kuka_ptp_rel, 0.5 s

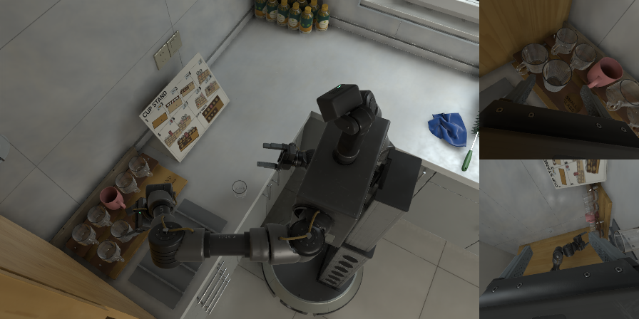R joints -27 19 -44 136 22 1 -93, 342 -85 195, 90 39 20, 12 21 -97, 110. L joints 97 31 -122 89 -62 -42 -1, 696 371 159, 64 40 -66, 53 -85 0, 88. Torso joints 763. Base. Camera 59 589 1468, 25 -42 -87, -90 -43 -5

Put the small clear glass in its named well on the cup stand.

L: PTP_REL {A1 3.06, A2 8.04, A3 -3.11, A4 18.11, A5 14.94, A6 -4.54, A7 -18.45}
